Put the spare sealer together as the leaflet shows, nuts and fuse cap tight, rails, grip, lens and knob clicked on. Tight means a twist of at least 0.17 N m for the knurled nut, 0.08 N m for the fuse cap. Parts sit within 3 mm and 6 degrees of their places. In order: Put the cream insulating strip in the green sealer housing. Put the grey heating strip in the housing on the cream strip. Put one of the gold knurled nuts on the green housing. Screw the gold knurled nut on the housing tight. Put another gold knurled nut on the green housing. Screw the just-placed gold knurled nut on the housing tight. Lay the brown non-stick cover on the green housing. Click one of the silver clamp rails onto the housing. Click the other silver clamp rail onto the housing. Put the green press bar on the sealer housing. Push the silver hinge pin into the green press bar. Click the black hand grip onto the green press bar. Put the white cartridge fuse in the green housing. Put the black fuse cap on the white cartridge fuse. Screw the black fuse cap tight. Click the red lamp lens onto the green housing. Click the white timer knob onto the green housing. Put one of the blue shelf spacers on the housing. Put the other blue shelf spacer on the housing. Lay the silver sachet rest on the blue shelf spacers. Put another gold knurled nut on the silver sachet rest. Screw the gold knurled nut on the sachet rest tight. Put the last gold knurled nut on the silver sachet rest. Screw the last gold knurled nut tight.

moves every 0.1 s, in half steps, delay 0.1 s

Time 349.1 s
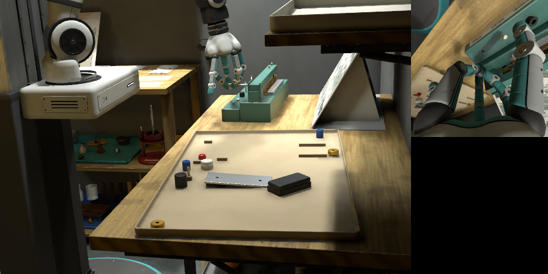C517 R512578658517598495594482473008t500490646i589471645m508510645r491510645l400467640e430450631

hold
R502500499
R501500497
hold
R500500496
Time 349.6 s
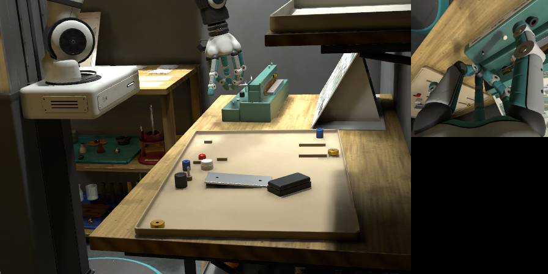C517 R512579658518598495594482473008t500490646i589471645m507510645r491510645l400467640e431450631

hold
R500498496
R500496496
R500496496
R500496496
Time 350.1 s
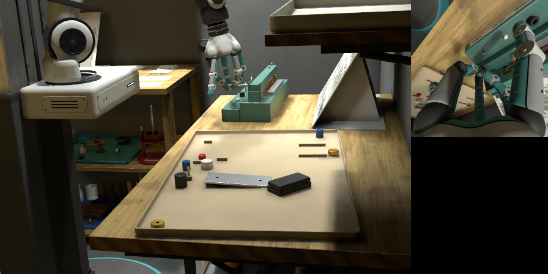C517 R512579658518598495594482473008t500490646i589471645m508510645r492510645l400467640e430450631

R505496496
R510498498
R512498498
R514496497
R511496496
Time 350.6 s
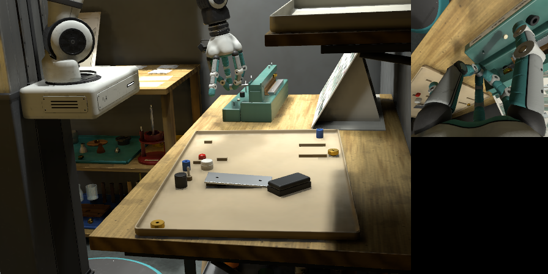C517 R513579658517598495595482473008t500489646i589471645m508510645r492510645l400467640e432450631

hold
hold
hold
R500496500502496499500
R496496500502494499500t500519487m483490488r519488486
R497496497500496500500
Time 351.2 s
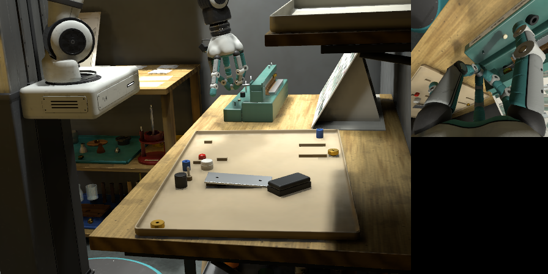C517 R514579658517598495595482474008t500489646i589471645m508510645r492510645l400467640e431450631

R498498494
R500500494
R502498493
R500496496
R502494499
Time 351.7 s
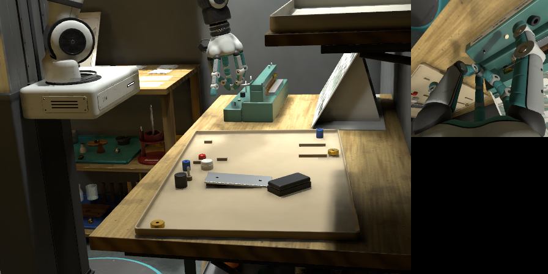C517 R513578657517598495595482476008t500489646i589471645m509510645r493510645l400467640e431450631

R503494501
R503494503
R503496503
R504498505
hold
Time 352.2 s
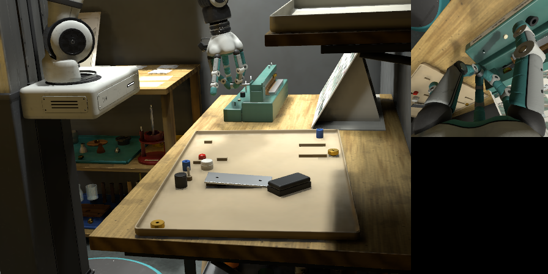C517 R513578657517598495595483476008t500490646i589471645m508510645r492510645l400467640e431450631

R503500503
R503502503
R503502501
R501502497
R500502496m483489488r519489487
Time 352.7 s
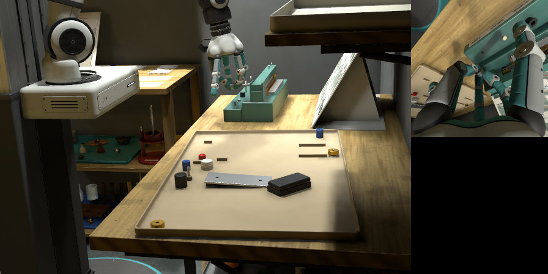C517 R514579658517598495595482475008t500489646i589471645m507510645r492510645l400467640e432450631

R500502496
R500500494
R500498494
R500496494
R500494494
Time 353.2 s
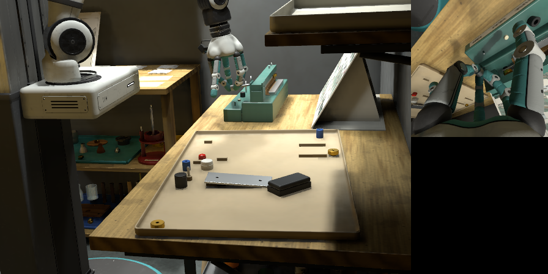C517 R514579657517598495595482476008t500489646i589471645m508510645r492510645l400467640e432450631

R500494496
R504496500
R510496503
R513496501
R516496498
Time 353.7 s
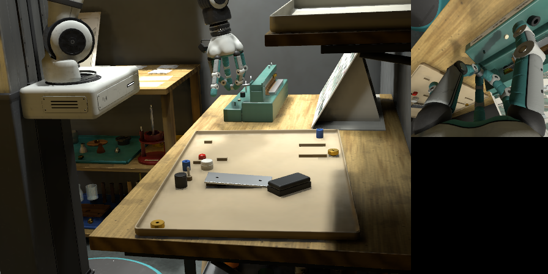C517 R514579657517598495595483476008t500489646i589471645m508509645r492510645l400467640e432450631

Rm482491488r518488486
hold
hold
hold
R499496498501498497500
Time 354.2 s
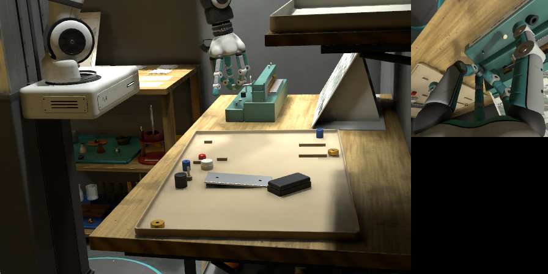C517 R515579657517598495595483475008t500489646i589471645m508509645r492510645l400467640e433451631

R495496498501496497500
R496498495499496498500
R500498494500498500500
R502498493
R501498491
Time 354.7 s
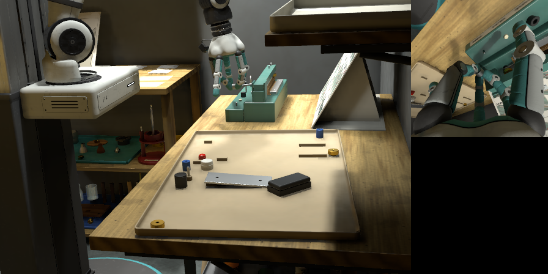C517 R515578656517598496596482478008t500489646i589471645m508510645r492510645l400467640e432450631

R502494495
R502492499
R503492501
R503492503t500519486m481491488
R504494505
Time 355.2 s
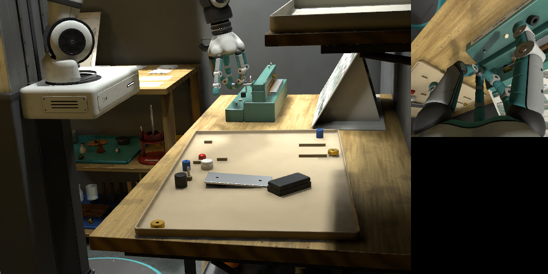C517 R515578656517598496596482478008t500490646i589471645m508510645r493511645l400467640e431450630

R505498507
R505500507
R504502505t500519487r518488487
R503504503
R502506499
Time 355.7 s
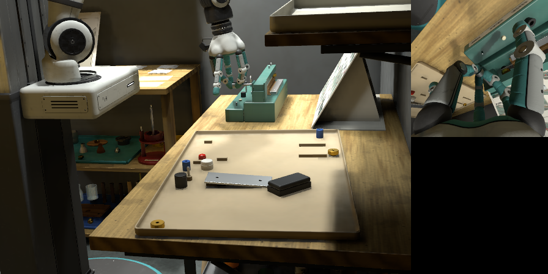C517 R515578658517598496596482477008t500490645i589471645m507511645r491510645l400467640e432450631

R503506497
R502504495
R500502494
R499502492
R500498489
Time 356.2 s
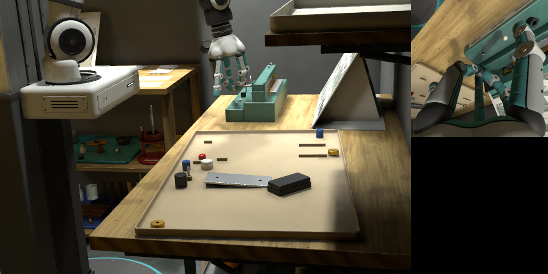C517 R515580657518598496596482478008t500490645i589471645m507511645r492510645l400467640e433451631

R500494489m483490489r520488486
R497494493
R497492497
R500494500
R501496504m481489487r518486485
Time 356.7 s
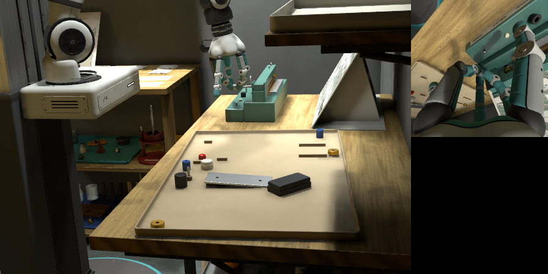C517 R515579656518598496596482478009t500491645i589471645m508511646r493512646l400467640e432450631

R504498505
R505498502
R506498498t500517488m481489487r518487486
R507498495
hold
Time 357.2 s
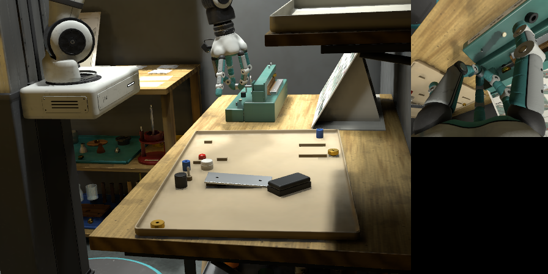C517 R517578656518598496596482478009t500491645i589471645m508512646r492512646l400467640e433451631

hold
hold
hold
R507498497
R518498495
R514498497t500517489r519486485
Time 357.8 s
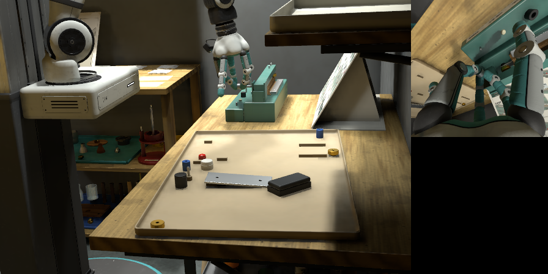C517 R519579656518598496596482478009t500491645i589471645m508512646r492512646l400467640e434451631

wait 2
Rm481488487r519487486
R499498498
Rt500509495m491493494r509493494
Rt500499500m500499500r500499500
Rm500501500r500501500
Rm500501500r500501500
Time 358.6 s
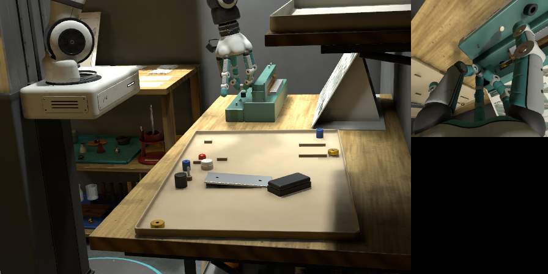C517 R520579656518598496596482478012t500489646i589471645m509512647r491512647l400467640e435452631

Rt500500499m500501499
Rm500501499r500501499
hold
hold
hold
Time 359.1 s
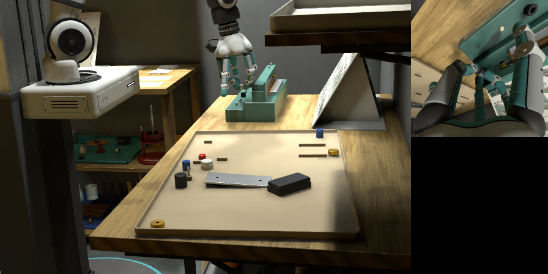C517 R520579656518598496596482478014t500488645i589471645m510514646r490513646l400467640e435451631

Rm499500500r501501500
hold
hold
R497480499
R494464500499500496500
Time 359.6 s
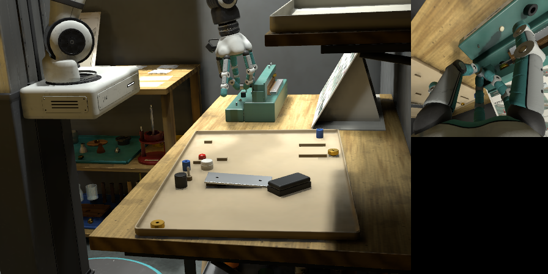C517 R520577656518598496596482478014t500488645i589471645m510514646r491514646l400467640e434451631

R478472504498500488500t500499500i502500499l499500499
R462492506495502481500t500497501i511497494m500499500r500499500l494498496
R460510507496502478500t500496501i515495491l495498496
R469522508497500482500i515495491l489496491
R486526503t500498501i512496491r500500501
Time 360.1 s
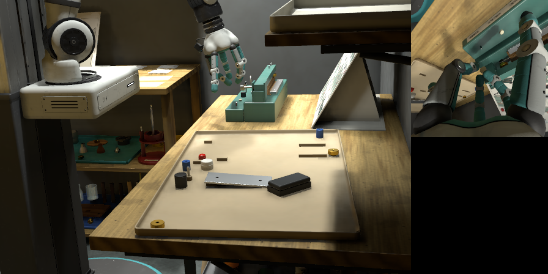C517 R513576658533594492592467478016t500485646i602467638m509513646r491513646l396466637e425449630

R504524499i509497492l493498494
R515514494i507498494l496499496
R517502494t500499500l497499497
R515498494l496499496
R515498494l497499498
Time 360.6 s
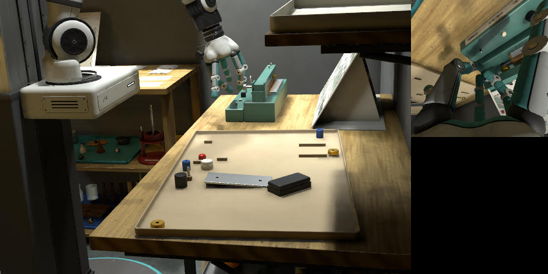C517 R516580657533594492591466478017t500484647i613463629m509513646r491513647l391464632e429450631

R515498494l496499496
R515498494l497499497
R515500494
R513500495
R507498497
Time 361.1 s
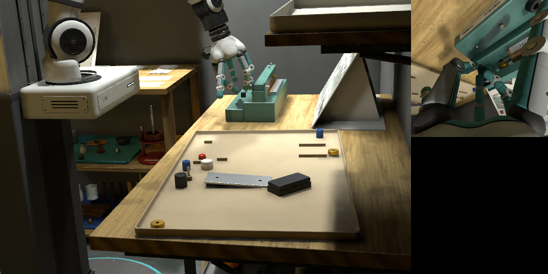C517 R520580656533594492592466478015t500483646i613463629m509512646r491512646l387463629e432450632

R504496499m500501501r500502500
Rm500502501
Rm500503502r500504501
R499498498
R489494500m500504502r500505502
R480488503r500505502
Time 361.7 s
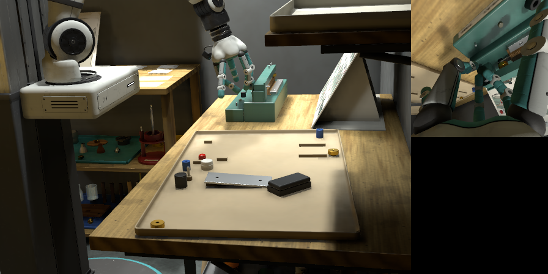C517 R520579656533594492591466478017t500483646i613463629m509513647r490513646l387463629e431450631

R480476503m500502500r500502501
R487464501m500500499r500499500
R494460500m500499499
R496464500
R497478499
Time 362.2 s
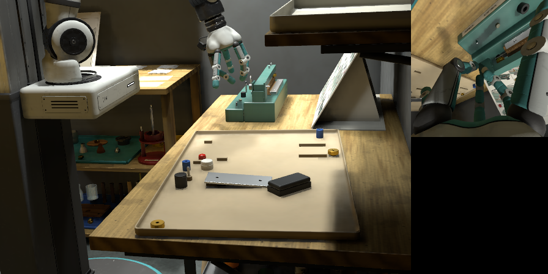C517 R517571657533594492591466478018t500483646i613463629m509514647r490514647l387463629e424448629

hold
hold
hold
R502480478500504500500t500496500m502502500r498502500
R505464451502508499500t500493500m505505500r496505500
R508476415504514500500t500490500m506508500r494508500
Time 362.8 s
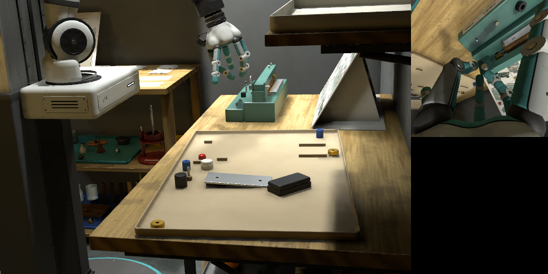C517 R518568654533594492591466476020t500482646i613463629m510514646r490514647l387463629e420448626

R513500384505518502500t500489500m507510500r493510500
R515514368504520500500t500489500m507510500r492510500
R515518366504522500500t500490500m506509500r493509500
R514518364503522501500t500494500
R516518363503520501500r498503500
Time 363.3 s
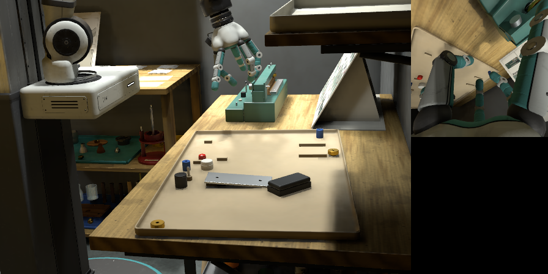C517 R520569625531595492586469461049t500467646i613463629m519526646r481526647l387463629e421447623

R515518366503522501500
R515518366503522501500
R516518363503522501500
R516518363503522501500
R515518366502522499500
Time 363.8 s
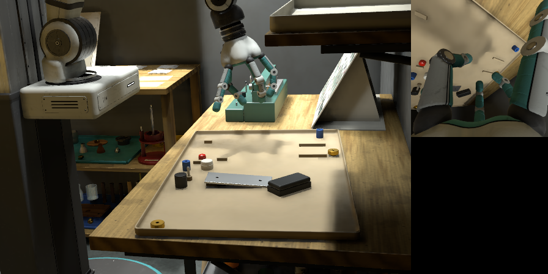C517 R525574584527596490576472441055t500464646i613463629m521529646r479529647l387463629e434451613

R515518366502522499500
R515518366503522501500
R516518365503522501500
R516518365502522499500
R515520366502520499500
